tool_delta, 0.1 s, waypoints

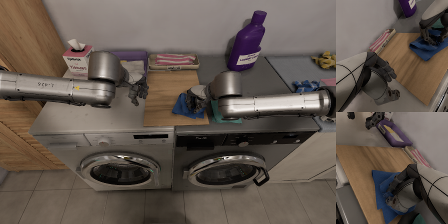R 110 521 468, -1 100 1, -52 -1 85, 7, tips 17 40 134, 25 63 135, 7 63 135, -11 63 131. L -112 455 462, -1 100 -1, -38 -1 -92, 29, tips 15 -28 134, 25 -73 135, 7 -73 135, -11 -74 131. Base. Head 0 49. Camera 551, 0 75 66, 100 0 0

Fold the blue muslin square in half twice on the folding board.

R500499500501500500505t499495501i500502500m500501501r500503500 L500500500500500501499t500500500i500500500m500500500r500500500 B499500500 E502502
